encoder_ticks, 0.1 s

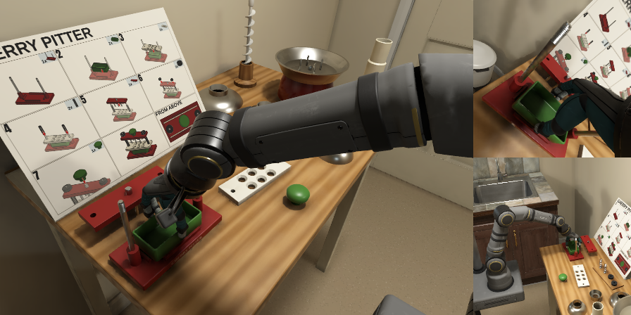R joints 3 11 17 108 -21 31 29, 512 89 42, -9 0 -100, 100 -3 -9, 51, tips 12 6 104, 20 69 105, 5 70 105. Torso joints 389. Base. Camera 230 303 456, 45 -64 -62, -79 -61 5
2085,2176,2239,3280,1814,2402,2374,51,12,6,104,20,69,105,5,70,105,389,0,0,2048

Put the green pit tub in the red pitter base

2080,2177,2236,3282,1805,2402,2388,36,13,20,103,19,62,105,5,64,104,389,0,0,2048
